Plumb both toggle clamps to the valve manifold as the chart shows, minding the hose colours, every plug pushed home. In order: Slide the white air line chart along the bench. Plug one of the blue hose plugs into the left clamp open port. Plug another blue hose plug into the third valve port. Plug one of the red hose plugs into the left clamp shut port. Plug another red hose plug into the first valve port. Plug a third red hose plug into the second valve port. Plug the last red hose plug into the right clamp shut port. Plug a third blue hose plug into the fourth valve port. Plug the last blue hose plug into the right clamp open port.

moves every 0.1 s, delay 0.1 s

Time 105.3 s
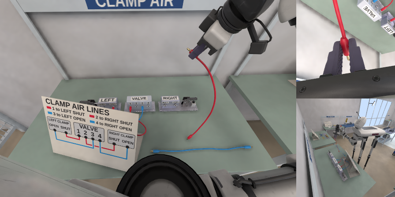C549 R532552342477587544444525421012e592555263 E516549

R457544508492499495500e492492530
R459546508491499495500e490492532
R463547506491499495500e488492533
R467549504491500495500e486495533
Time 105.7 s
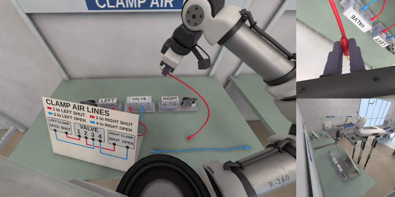C549 R514572345484594531448519417012e588552277 E516549

R470550504491501494500e485497534
R473551504490501494500e483505537
R476553504489502495500e483514539
R478554503489504496500e482516538
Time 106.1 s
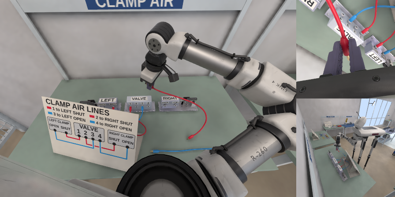C549 R501594347492598517448511415012e581553293 E516549

R477553503490507496500e480513536
R477551504491511496500e477512534
R477544503494518498500e478512529
R477536502496524499500e481510523
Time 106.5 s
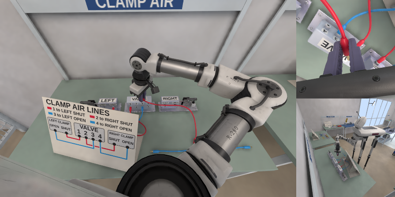C549 R490620349499600502433501426012e571560308 E516549

R480527501498526500500
R483521500500527500500
R488520499500528500500
R492523498500527501500e493507507
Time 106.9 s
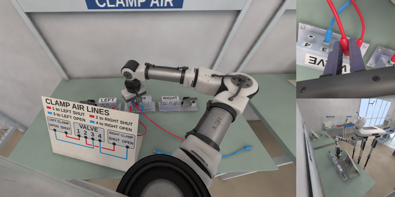C549 R482630349500600500409500458012e565563315 E516549

R497524498500525501500
R500524497500523500500
R501520497500518500500
R501514498500512500500
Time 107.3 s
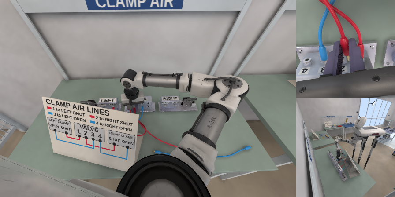C549 R482640348500600500401500488012e565568316 E516549

R501507499500506500500
hold
hold
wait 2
R504499502
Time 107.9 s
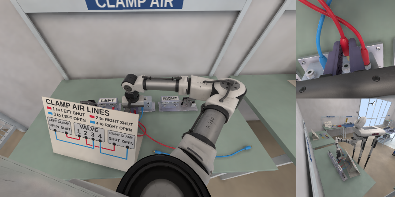C549 R482643348500600500400500496012e565569316 E516549

R508499504
R506499506
R502500506
R500500506
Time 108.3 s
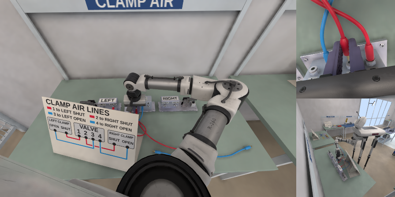C549 R484642350500600500400500496012e566569315 E516549

R500500507
R500500509e498497502
R501500511
R501500512
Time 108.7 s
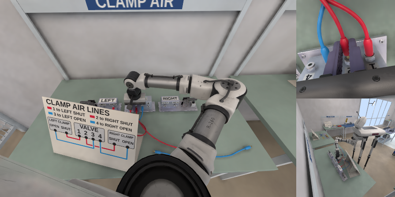C549 R484643353500600499400500496012e565569316 E516549

R501500512
R501500511502501500500
R501500507
R501500502
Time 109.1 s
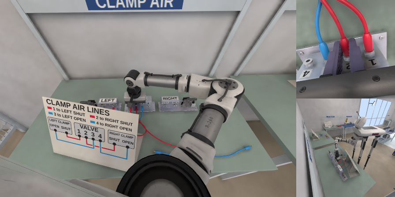C549 R484642354500600499400500496012e564569317 E516549

R502500497
R502499496
hold
R501499496
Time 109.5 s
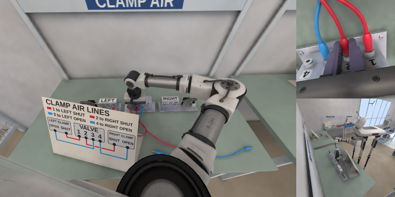C549 R484642354499600501400499496012e565569315 E516549

hold
R501499496499500499516
hold
hold
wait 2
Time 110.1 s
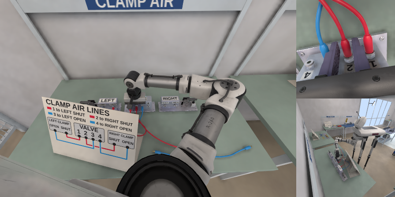C549 R484642353500600500400500496028e565569316 E516549

hold
hold
hold
R501491500
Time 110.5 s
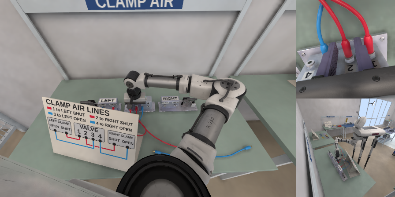C549 R484642353500600500400500496028e565569316 E516549

R503483499500502500500
R515482494500507500500e513488486
R528486489500512500500e523488476
R539492486500516500500e530491467
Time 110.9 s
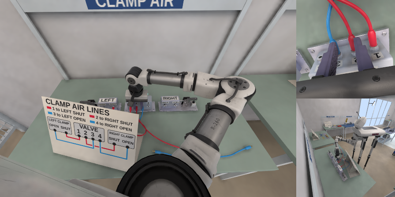C549 R493634350500600500400500509028e570564310 E516549

R545496484500519500500e532494461
R547500482500520500500e531497457
R546501482500520500500e528497455
R546501482500519500500e525497454
